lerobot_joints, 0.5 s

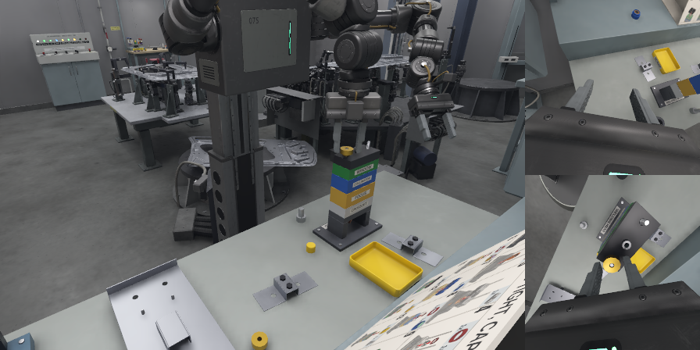R joints 117 7 -128 97 -53 23 -138, 532 -115 256, 0 0 -100, 68 73 0, 38. L joints 94 55 -117 117 -24 -27 -73, 582 235 218, 62 -36 -70, -50 -86 0, 66. Torso joints 893. Base. Camera 953 -681 528, -71 54 -45, 61 79 -2
{"right_j1.pos": 117.2, "right_j2.pos": 6.6, "right_j3.pos": -128.2, "right_j4.pos": 97.2, "right_j5.pos": -53.1, "right_j6.pos": 22.6, "right_j7.pos": -138.1, "right_grip.pos": 35, "left_j1.pos": 94.5, "left_j2.pos": 54.9, "left_j3.pos": -116.5, "left_j4.pos": 117.4, "left_j5.pos": -24.2, "left_j6.pos": -26.6, "left_j7.pos": -73.4, "left_grip.pos": 60, "t1.pos": 892.8, "forward.pos": 0.0, "left.pos": 0.0, "turn_left.pos": 0.0}

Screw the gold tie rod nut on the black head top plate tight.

{"right_j1.pos": 117.9, "right_j2.pos": 6.0, "right_j3.pos": -130.4, "right_j4.pos": 97.8, "right_j5.pos": -50.4, "right_j6.pos": 22.8, "right_j7.pos": -154.6, "right_grip.pos": 15, "left_j1.pos": 94.5, "left_j2.pos": 54.8, "left_j3.pos": -116.5, "left_j4.pos": 117.4, "left_j5.pos": -24.2, "left_j6.pos": -26.6, "left_j7.pos": -73.4, "left_grip.pos": 60, "t1.pos": 892.7, "forward.pos": 0.0, "left.pos": 0.0, "turn_left.pos": 0.0}
